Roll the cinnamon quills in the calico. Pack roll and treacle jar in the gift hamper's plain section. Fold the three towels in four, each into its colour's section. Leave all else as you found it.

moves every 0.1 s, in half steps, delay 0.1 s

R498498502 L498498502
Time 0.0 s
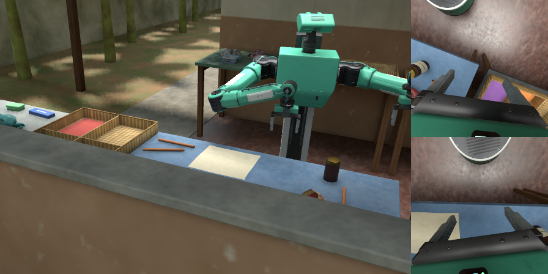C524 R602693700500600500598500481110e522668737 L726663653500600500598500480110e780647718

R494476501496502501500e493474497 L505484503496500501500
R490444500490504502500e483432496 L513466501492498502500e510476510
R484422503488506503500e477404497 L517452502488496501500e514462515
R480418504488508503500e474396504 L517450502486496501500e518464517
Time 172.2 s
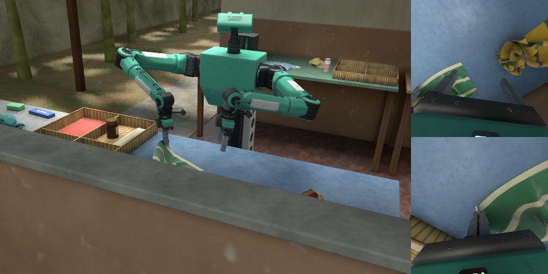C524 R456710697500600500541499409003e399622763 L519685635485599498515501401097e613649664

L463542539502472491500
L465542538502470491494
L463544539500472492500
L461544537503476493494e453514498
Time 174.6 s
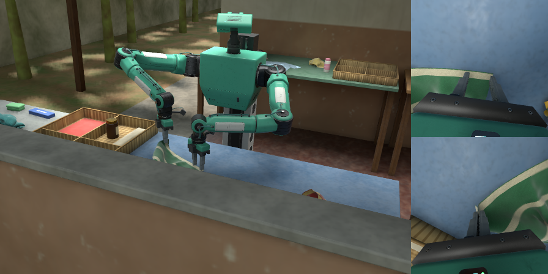C524 R456710697500600500541499409003e399622763 L497723656500600500560500420045e590667666

hold
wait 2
L502498502
L504498501
hold
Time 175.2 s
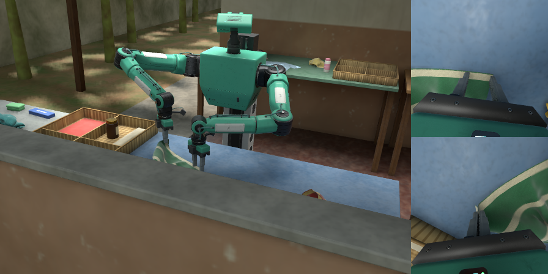C524 R456710697500600500541499409003e399622763 L497724656500600500560500420045e590667666

hold
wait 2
L502502502
L502506502
L502506500
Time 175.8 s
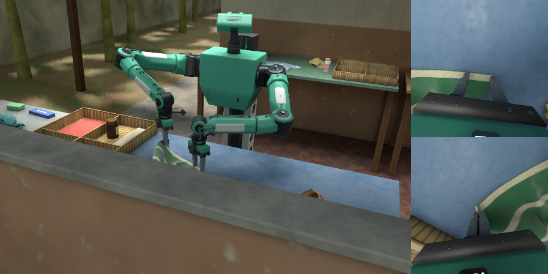C524 R456710697500600500541499409003e399622763 L498724656500600500560500420045e590667666

L502508500
L502508502500498500497
L502506502500498500490
hold
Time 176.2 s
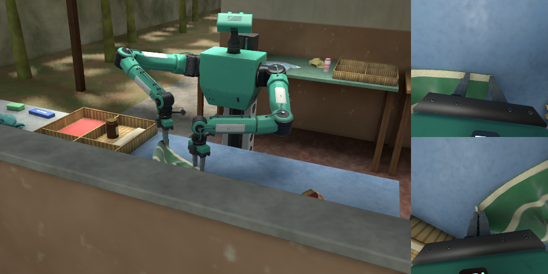C524 R456710697500600499541499409003e399622763 L498724656500600500561500421036e590667666

L502506502500500500505
L500506502
L501506504
L499506504500500498495
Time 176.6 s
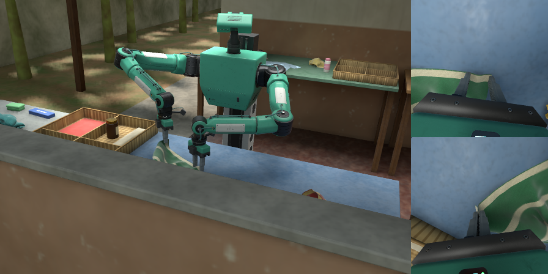C524 R456710697500600500541499409003e399623763 L497724656500600500561500421041e590667666

L499506506
L499506506500500500495
L499506506
L499506506500500500496
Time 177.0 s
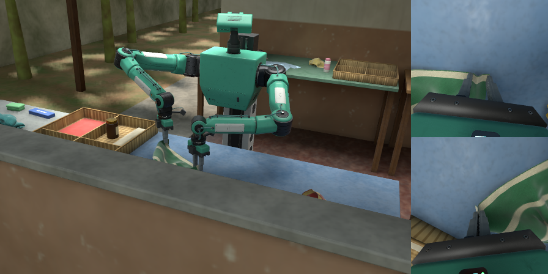C524 R456710697500600500541499409003e399622763 L497724657500600500561500421030e590667666

hold
L499506506500500500495
L497506507
L499506506500500500496
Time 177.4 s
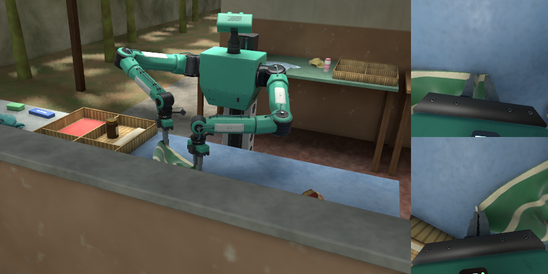C524 R456710697500600500541499409003e399622763 L496724658500600500561500421021e589667666

L499506506
L499506506502500500496
L499506506
L499506506500502500496
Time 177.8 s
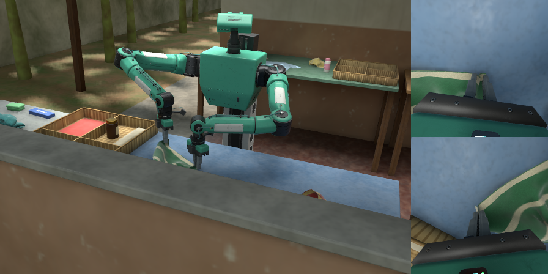C524 R456710697500600500541499409003e399622763 L496724658500600500561500421013e589668666

L497506507
L499506506500500500497
L499506506
L499506506500500500497
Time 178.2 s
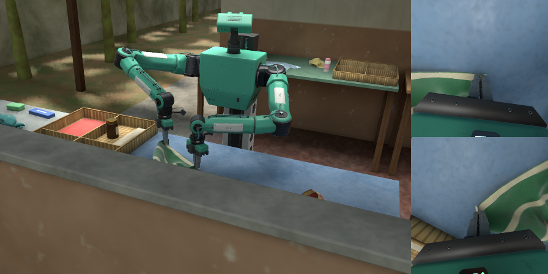C524 R456710697500600499541499409003e399622763 L495724659500600500561500421003e589668666

hold
hold
L501506504502500500504
hold
hold
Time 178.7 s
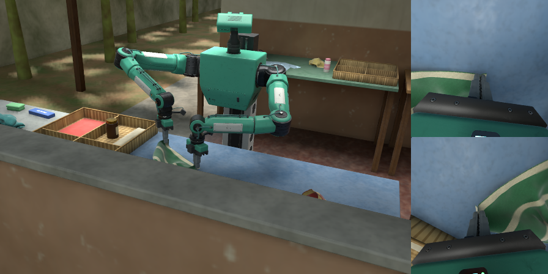C524 R456710697500600500541499409003e399622763 L495724659500600500561500421003e588668666

hold
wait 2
R498492502500494500500 L505482503500498500500
R498484502500488500500 L507456503500496498500
R498480502500486500500 L507440503
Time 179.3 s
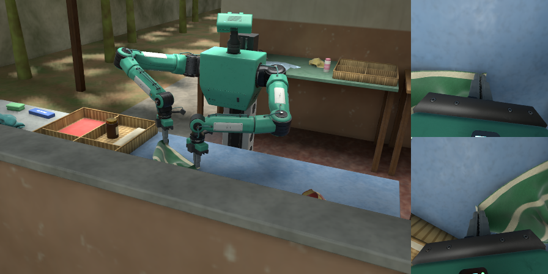C524 R455709697501600500545499411003e398622764 L496720659500600500562500422003e589666666

R499482504502486500500 L507438505500496500500
R499482504502486500500 L507438503500496500500
R498478502500486502500 L507438503500494500500
R497462505500482502500 L510436510500490500500e501468494
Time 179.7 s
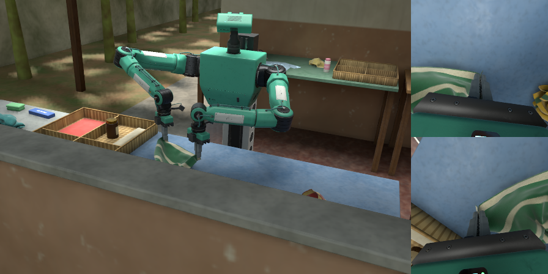C524 R454705697500600500555500416003e398621765 L497706660500600500565500424003e589660664

R499446506500478500500 L512438518502484500500e503468495
R499436506500476500500 L511436524502482500500
R500436508500474500500 L509436525500482500500
R499438506500474500500 L509436523500482500500e501464496
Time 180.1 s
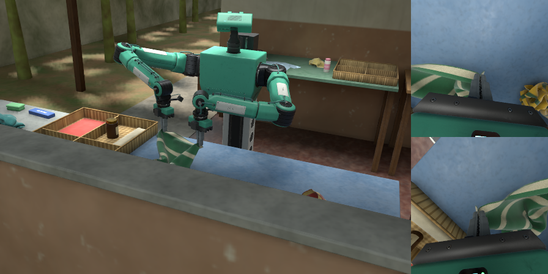C524 R454692698500600500569500428003e397616769 L499693664500600500574500432003e591654663

R499436504500476500500 L509436523500482500500e503444495
R499434504500476500500 L511434522500482500500e503446495
R499432504500476500500e504476511 L511434524500482500500e504444499
R497434505502476502500e506472507 L511436524502482500500e504440501
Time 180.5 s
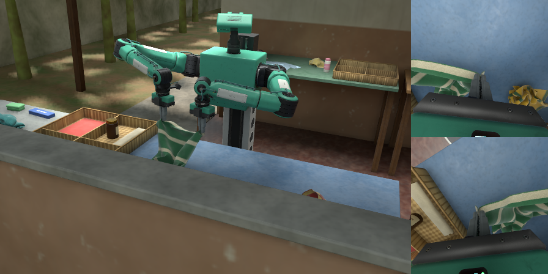C524 R453678699501600500581500442003e397611773 L501679669500600500582500443003e592642662

R501432504500476502500e506472507 L511432524500482500500e504440501
R507438515500484500500e504480511 L515438530500488500500e507440505
R509430523500492500500e503476516 L517432533500492500500e510438506
R512430528500496500500e502474518 L518428537500494500500e508440509
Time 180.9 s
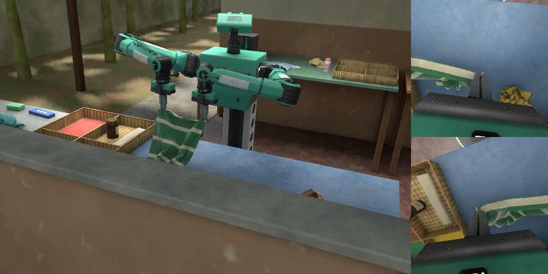C524 R454663702500600500588500452003e398605776 L504665675500600500587500451003e594627663

R515432530500496500500e504476518 L516430535502496500500e509434512
R515432530500494500500e505476515 L516430535502496500500e507440513
R515430530e507474515 L517430539500496500500e505450513
R514430528502496500500e507474513 L517430539500496500500e508438519
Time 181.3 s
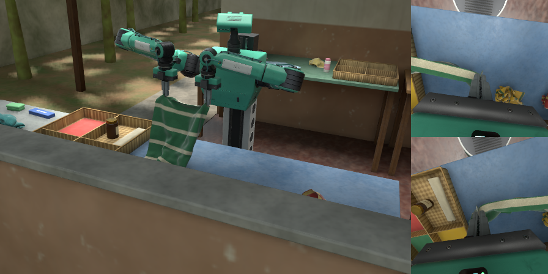C524 R457649708500600500589500455003e399599781 L507649683500600500589500454003e596614666

R512432528502494500500e507476513 L516430537500494500500e509436521
R512432528500494500500 L516430535500494500500e506450519
R512430528500496500500 L516432537500496500500e507446523
R512428528500496500500 L518432537500496500500e513438530
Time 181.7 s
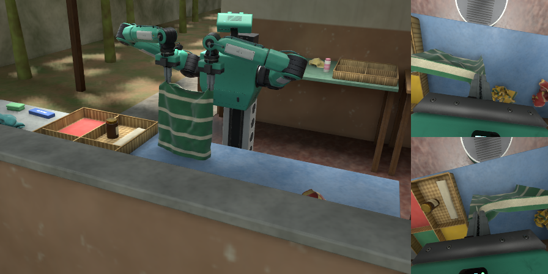C524 R459634714501600500591500458003e401593785 L510635690500600500591500457003e598601671

R512434528500496502500 L520434537500496500500e512448526
R508460519 L513460524e505476513
L506486507
L502500498502498500500
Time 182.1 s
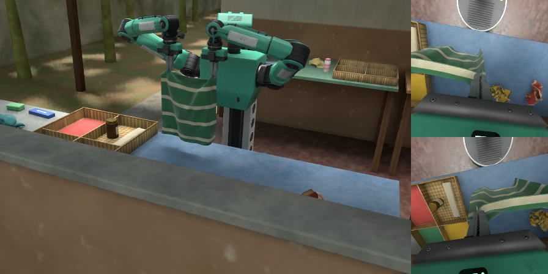C524 R460625718500600500592500460003e402590786 L513626696500600500591500459003e600593675

hold
hold
hold
R505498503 L503498505
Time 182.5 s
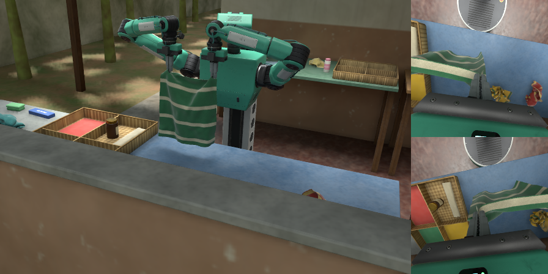C524 R460625717500600501592500460003e402590786 L513626695500600501592500460003e600593675

R505498503
hold
hold
hold
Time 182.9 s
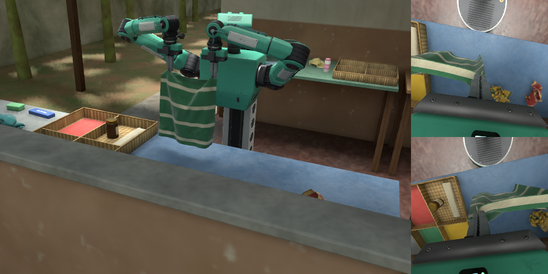C524 R461625717500600501592500460003e402589786 L513626695500600501592500460003e601593675

hold
hold
hold
hold
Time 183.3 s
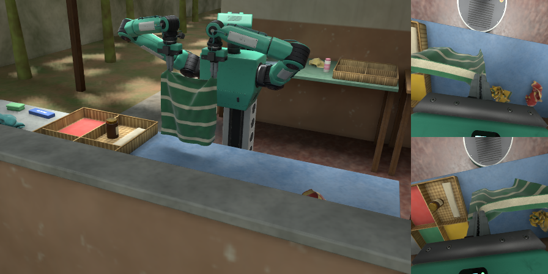C524 R461625717500600501592500460003e402589786 L513626695500600501592500460003e601593675

hold
hold
hold
hold
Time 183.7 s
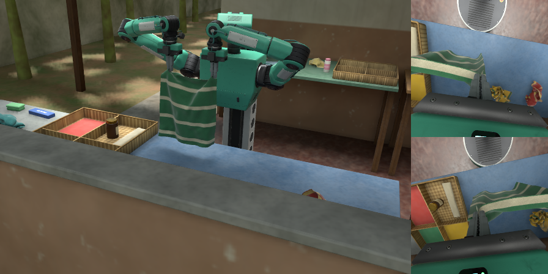C524 R461625717500600501592500460003e402589786 L513626695500600501592500460003e601593675

hold
hold
hold
hold
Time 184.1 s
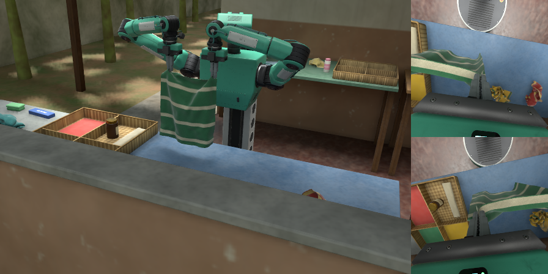C524 R461625717500600501592500460003e402589786 L513626695500600501592500460003e601593675

hold
hold
hold
hold
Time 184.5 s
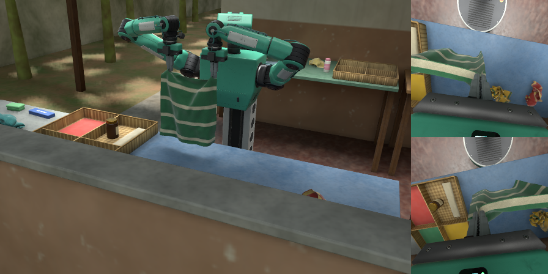C524 R461625717500600501592500460003e402589786 L513626695500600501592500460003e601593675

hold
hold
hold
hold
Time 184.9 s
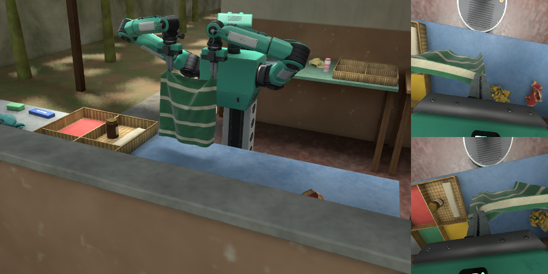C524 R461625717500600501592500460003e402589786 L513626695500600501592500460003e601593675

hold
hold
hold
hold
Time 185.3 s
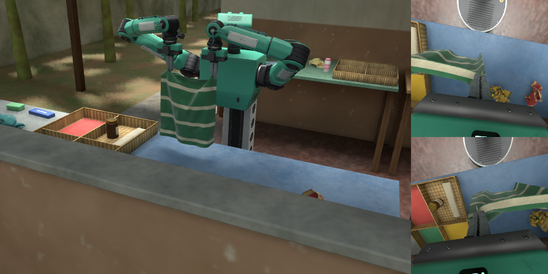C524 R461625717500600501592500460003e402589786 L513626695500600501592500460003e601593675

hold
hold
hold
hold
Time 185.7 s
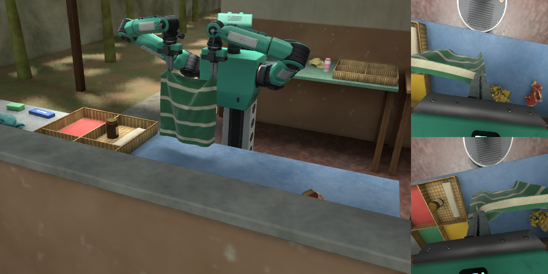C524 R461625717500600501592500460003e402589786 L513626695500600501592500460003e601593675

hold
hold
hold
hold
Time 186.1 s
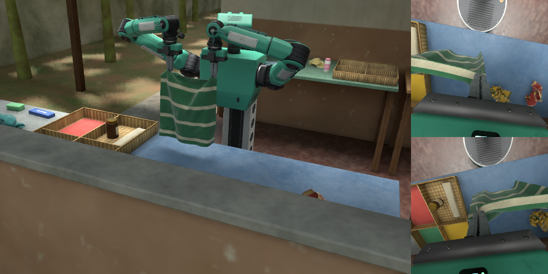C524 R461625717500600501592500460003e402589786 L513626695500600501592500460003e601593675

hold
hold
hold
hold
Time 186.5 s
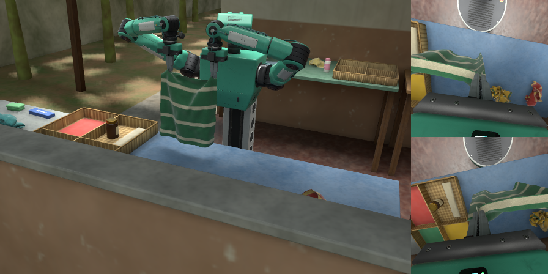C524 R461625717500600501592500460003e402589786 L513626695500600501592500460003e601593675

hold
R511504520 L510502518
R520512537500498498500 L518508535
R522512544 L521508542
R522512546 L521508542
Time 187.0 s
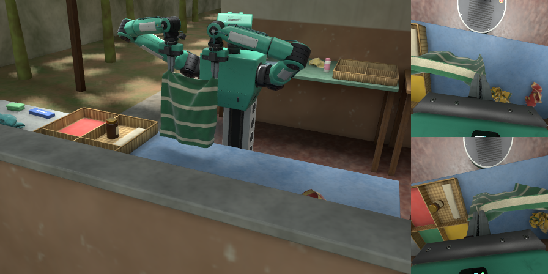C524 R463627722500600500592500461003e401590789 L515627700500600500592500460003e602593675

R522514544500500500500 L521510540
R520514543e494500520 L519510539500500500500
R515514533 L515514532
R512516526 L514518526
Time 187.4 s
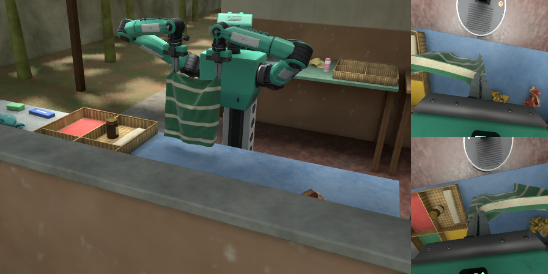C524 R467630731500600500592500461003e400591793 L519629708500600500592500460003e604593676

R511518520 L511520520
R510518518 L508520517
R509518521 L508518519
R509518523 L511516522
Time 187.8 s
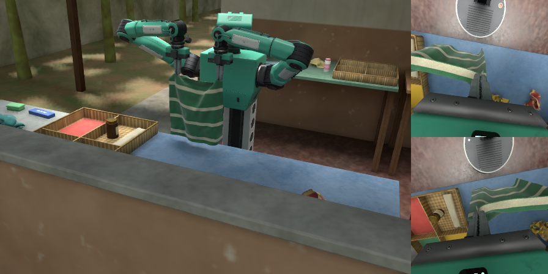C524 R469634736501600500592500461003e398592795 L521634712500600500591500460003e604594675

R511518522 L509516521
R510518518 L508518517
R502518500 L502518500
R494518483 L495518485e501508496
